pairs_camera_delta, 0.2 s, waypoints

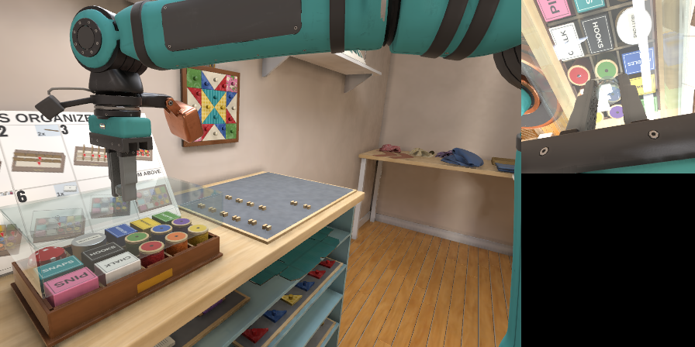R -226 29 454, -4 97 23, -79 -17 59, 25. Camera 1136, 4 -97 -22

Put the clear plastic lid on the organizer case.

position x=-1 y=+9 z=+2 rotation rx=-0.3 ry=+0.3 rz=+0.2 grip=-25
